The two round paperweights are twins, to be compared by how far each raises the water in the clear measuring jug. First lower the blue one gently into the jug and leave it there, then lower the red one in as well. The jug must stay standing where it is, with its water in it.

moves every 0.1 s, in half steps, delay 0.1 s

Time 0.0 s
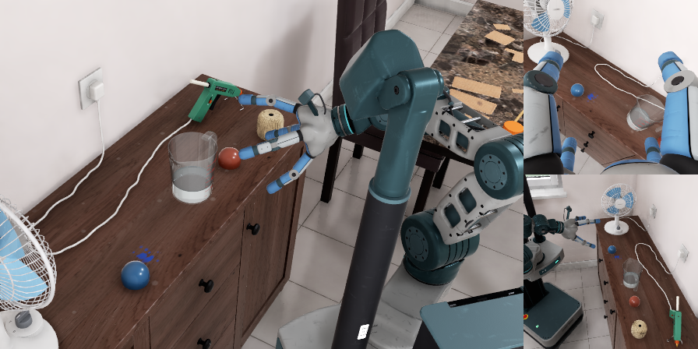C539 R519699522412546510530539587160t500407658i593500658m500593658r407500658e619659465

hold
Rt500508504i496500502m500496502r504500502
Rt500540511i480500508m500480508r520500508
Rt500574507i456500511m500456511r544500511
Rt500595488i444500508m500444508r556500508
Rt500580474i451500502m500451502r549500502
Rt500546477
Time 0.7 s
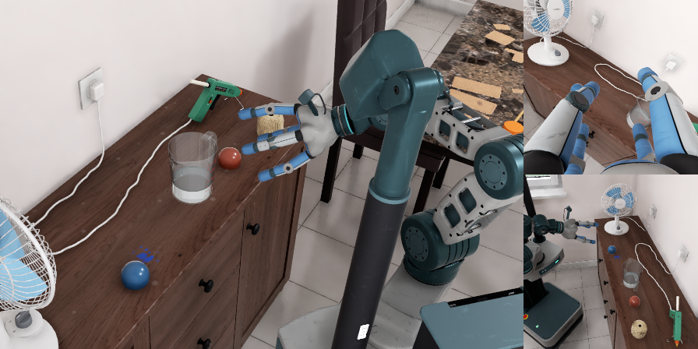C539 R519699522412546510530539587054t500482666i555500669m500555669r445500669e619659465

Rt500517489
Rm500497500
Rt500508494i501500500m500496499r499500500
Ri507500500m500507500r493500500
Rm500507500
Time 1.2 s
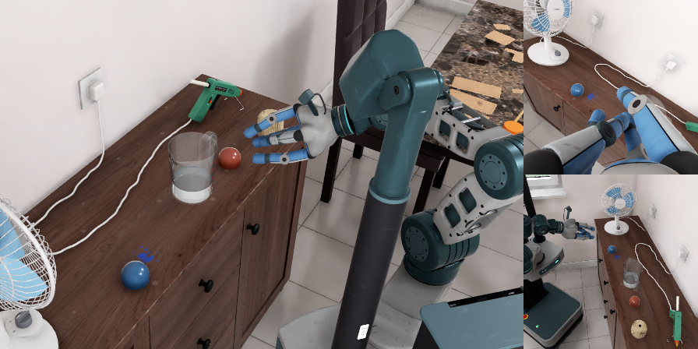C539 R519699522412546510530539587000t500522647i526500667m500534669r474500667e619659465

Ri507500500m500510500r489500501
Ri507500500m500515500r483500502
Ri507500500m500517500r483500501
Ri507500499m500517499r483500500
Ri507500499m500513498r484500499
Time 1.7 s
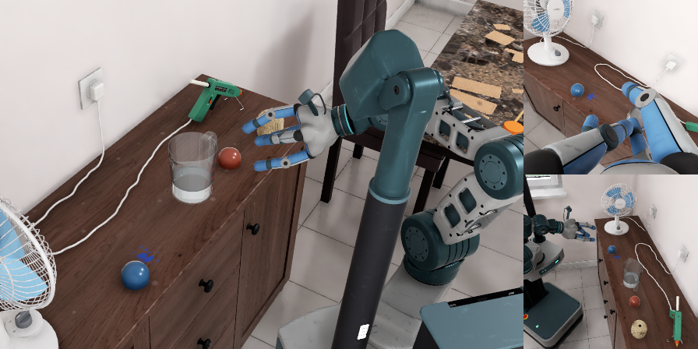C539 R519699522412546510530539587005t500529642i537500667m500553669r455500669e619659465

Ri507500499m500509498r483500499
Ri507500499m500511498r483500498
Ri509500499m500515497r487500498
Ri510500499m500514497
Ri511500499r494500498
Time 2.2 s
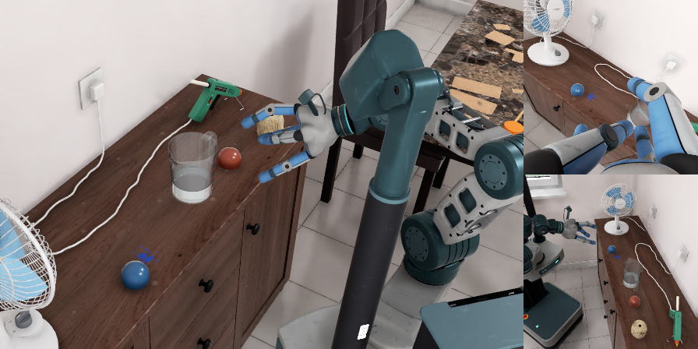C539 R519699522412546510530539587024t500529642i547500666m500572666r431500667e619659465

Ri512500499m500506498r494500498
R498504498i512500498m500506498r492500498
R486518492i512500498m500506498r488500496
R472534484498502498500i512500498m500506498r490500496
R454550474494508492500i512500497m500506497e528510526
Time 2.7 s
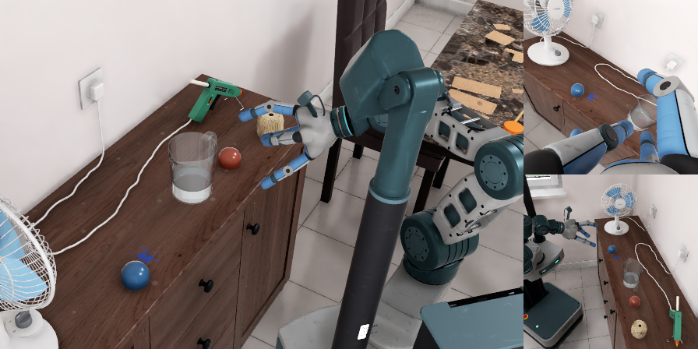C539 R518700521412546510530539587036t500529642i565500664m500584663r420500664e619659465

R446560466488516486500i511500497m500506497r494500497e540508558
R442562462484520484500i511500497m500506497r494500497e526502588
R442560464482524482500i511500496m500506497r493500497
R442556466482524480500i509500497m500506497r489500495e454480592
R444550466482524480500m500506497r489500495e424468566
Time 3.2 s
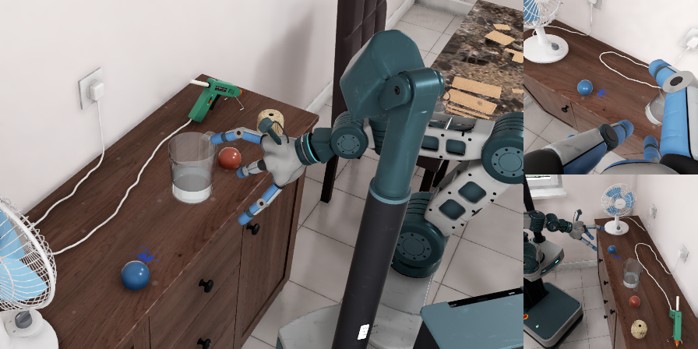C539 R504716513419557515546544577045t500529642i582500660m500593659r409500660e623660481

R448548464482524482500m500507496e410474538
R448546468480524482500m500507496r494500496
R446548470480522482500m500507496r494500496
R448546472478522482500m500509494r494500496
R448546472478522484500m500508494r494500496
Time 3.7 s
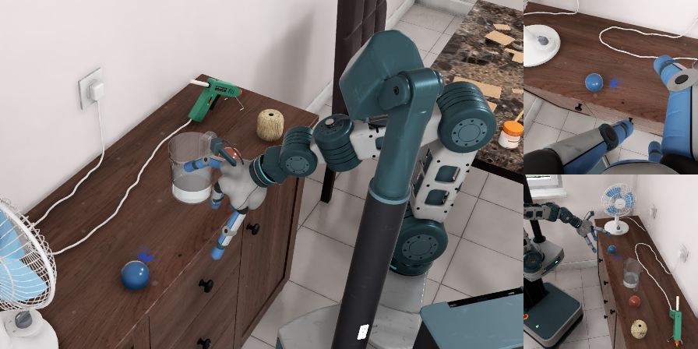C539 R490729505434573518568546557054t500529642i587500658m500603654r396500654e600655492

R446548472478520484500m500508494r495500496
R444552472478520484500m500511492r493500495
R442554472476520484500m500512490r492500494
R438558472476520486500m500511491r490500492
R438562472476518488500m500509492r491500493
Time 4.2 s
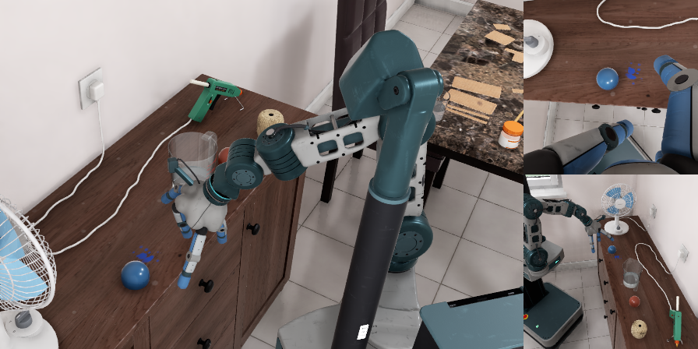C539 R476743497450586512584544532069t500529642i587500658m500617643r387500647e574656491

R448556476482512492500r491500492
R460544484488508494500r493500493
R466538488490506496500e460536498
R470540490e474554494
R480538492496502500500r499500499e484548494
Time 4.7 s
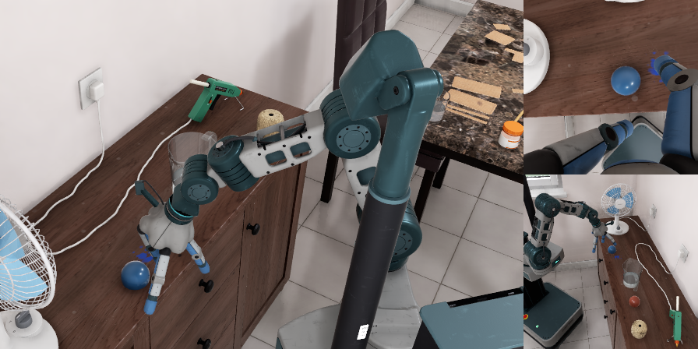C539 R463757491459591504590540515078t500529642i587500658m500626636r375500636e554663491

R488524494e492526496
R494510498
hold
hold
hold
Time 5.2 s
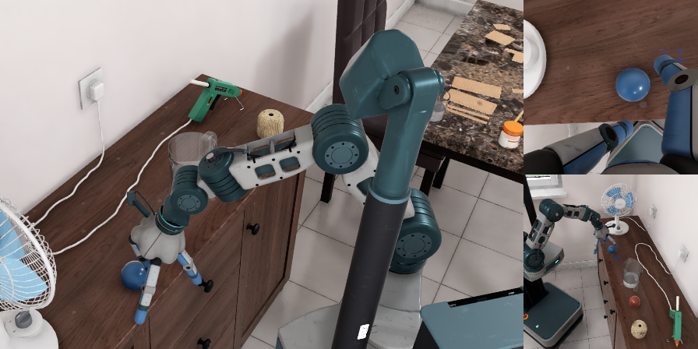C539 R460762490459591503591540514078t500529642i587500658m500626636r375500636e551670490

R492516500
R484534502
R480542504
R482540506
R484532504
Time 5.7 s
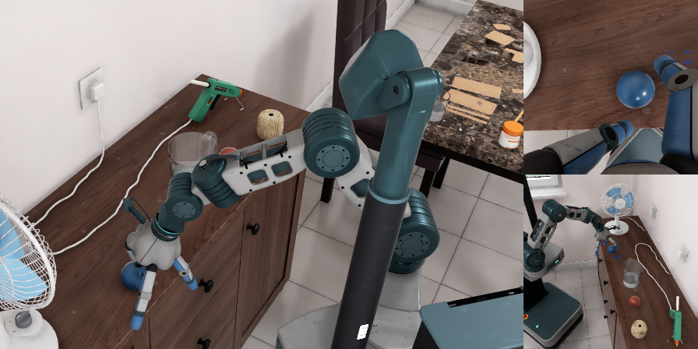C539 R457768490459591503591540514078t500529642i587500658m500626636r375500636e547673490

R488524502
R494512502
R498502502
hold
hold
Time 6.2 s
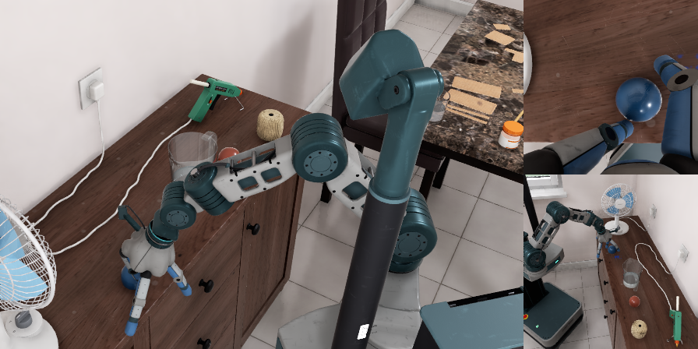C539 R455773491459591503590540514078t500529642i587500658m500626636r375500636e543676491

hold
Ri492500502
Ri484500504
Ri483500504
Ri483500503
Ri484500502
Ri483500501
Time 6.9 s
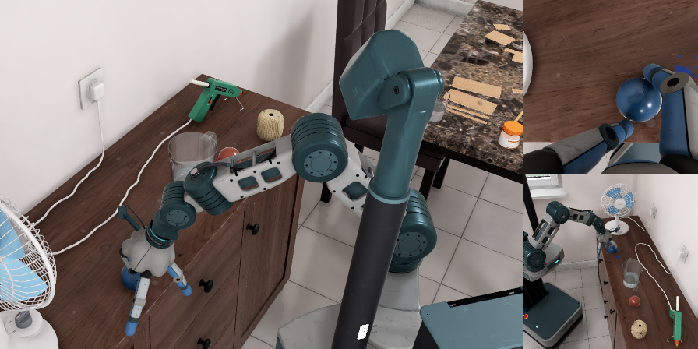C539 R455773491459591503590540514078t500529642i570500662m500626636r375500636e543676491

Ri483500500
Ri483500500
Ri483500500
hold
hold
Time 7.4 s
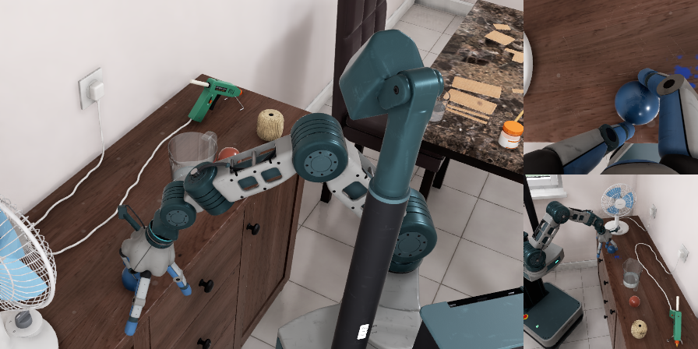C539 R455773491459591503590540514076t500531640i563500663m500626636r375500636e543676491

R500514500500500500500
R500524500
R502532500e492516500
R504536502e494518502
R504528502e498518502
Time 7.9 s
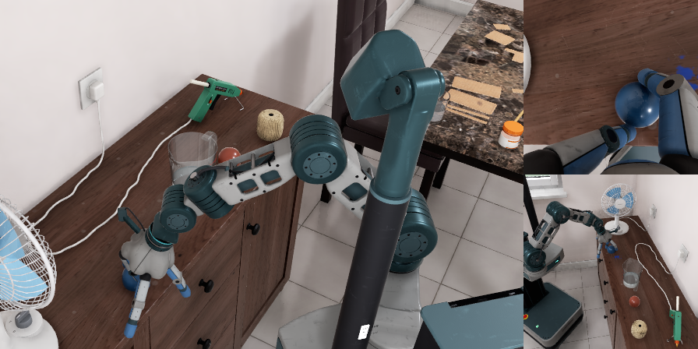C539 R454775491458591504590541515073t500534637i564500663m500626636r375500636e542677490

Re498510502
R500504502
R500494502i482500500
R500486500t500496504
R500478500
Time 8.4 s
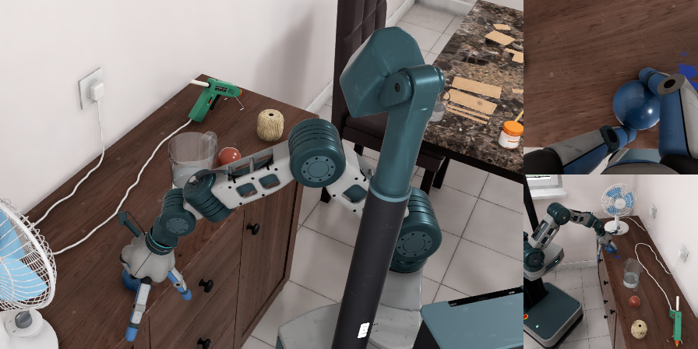C539 R455777491459591504591540514073t500534638i565500663m500626636r375500636e542678490

R500470500
R500468502
R502460506
R504452512
R510440530500502500500
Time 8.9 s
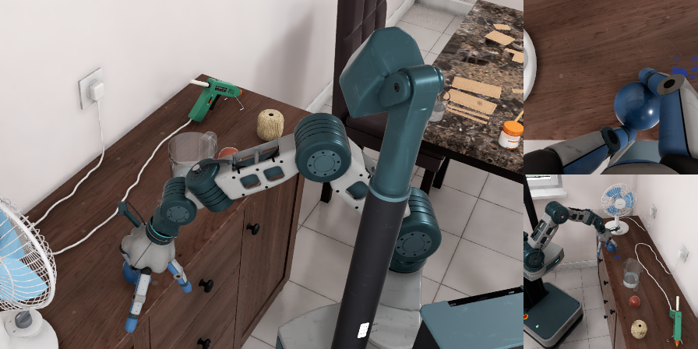C539 R455770492459591503590540514073t500534637i565500663m500626636r375500636e545675491

R514436548502504500500
R518434568502506498500
R522436578500508498500
R524440586500510498500
R526444590502510498500
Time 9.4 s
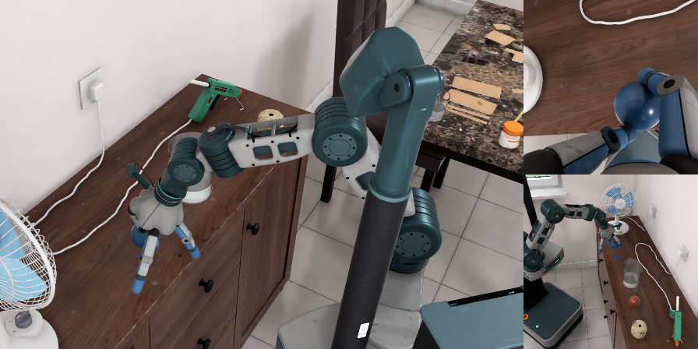C539 R459753505459591505591540510073t500534637i564500663m500626636r375500636e553669496

R524448592502512496500
R526452594502512496500
R526456594502512498500e512504528
R526460594502512498500
R528464598502512498500
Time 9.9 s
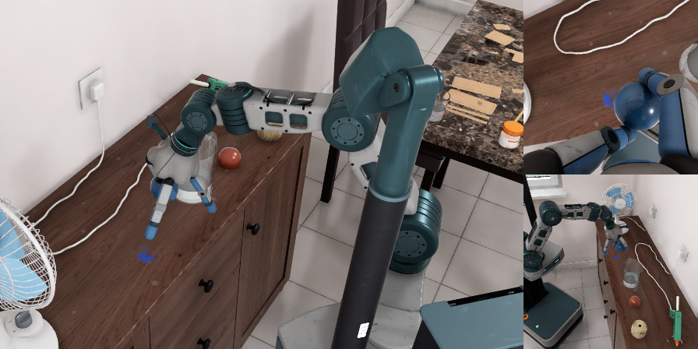C539 R465740530462592510592538501073t500534637i564500663m500626636r375500636e558667503

R526466598502510498500
R528472600500510498500
R528478598500510498500
R526488592502508498500
R524500582502506498500
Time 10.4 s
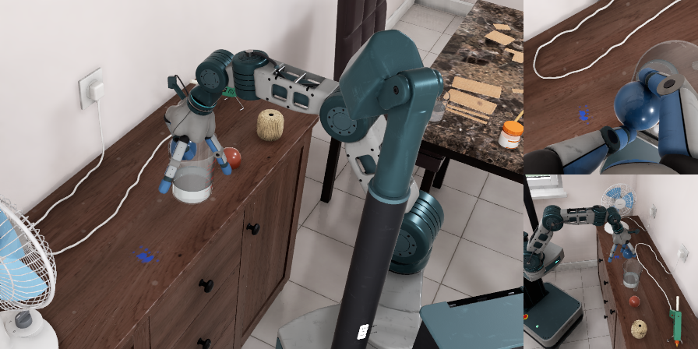C539 R473733556465593513593536492073t500534637i564500663m500626636r375500636e559669513

R518514558
R512522536
R506516516
hold
R500498500
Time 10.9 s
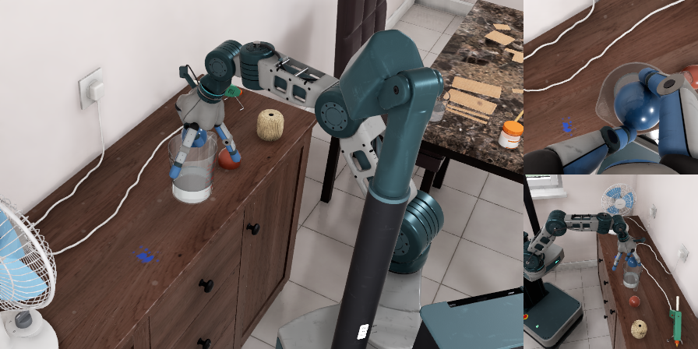C539 R477736570466593514593536490073t500534637i564500663m500626636r375500636e558672519

hold
hold
hold
R502518500502500498500
R504538502
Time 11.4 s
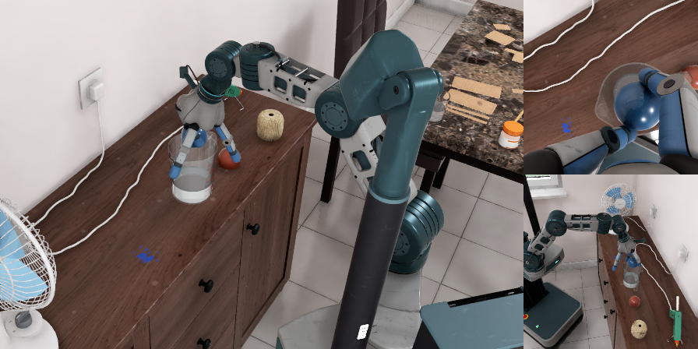C539 R477736570466593515593536490073t500534637i564500663m500626636r375500636e558672519

R504550502500500498500
R502554502500500498500e492520508
R502556500e496524506
R502556500e494518506
R502550500
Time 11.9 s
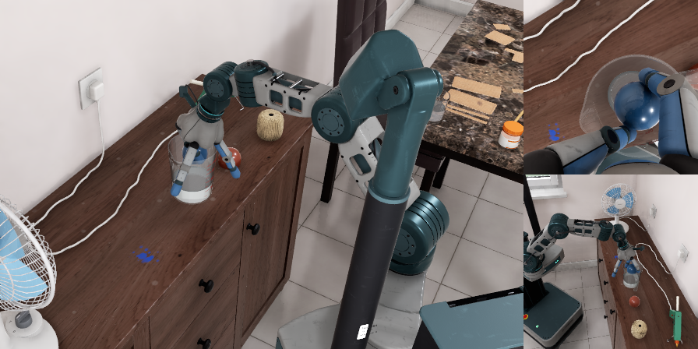C539 R477750570467593515594534490073t500534637i564500663m500626636r375500636e557676520

R500548500
R500542500
R500534500
R502526498
R502516498
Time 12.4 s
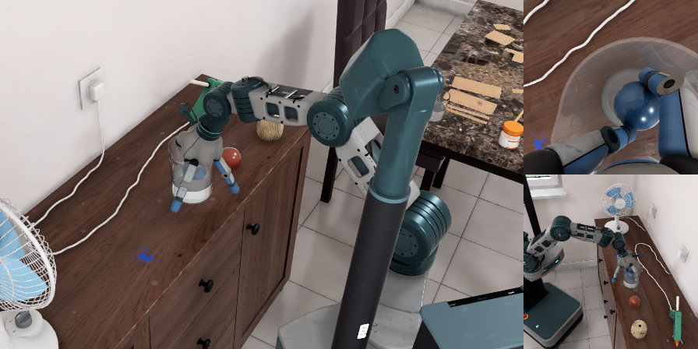C539 R477762571467593515593534490073t500534637i564500663m500626636r375500636e555679522

R500508500
R500502500
hold
hold
hold
Ri506500497
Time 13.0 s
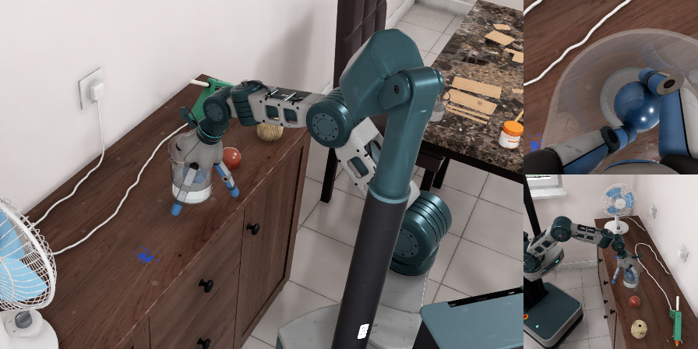C539 R478764570467593515593534490073t500534637i564500663m500626636r375500636e555680522

hold
Ri506500497
R500502500i506500497
Ri506500497
Ri506500497
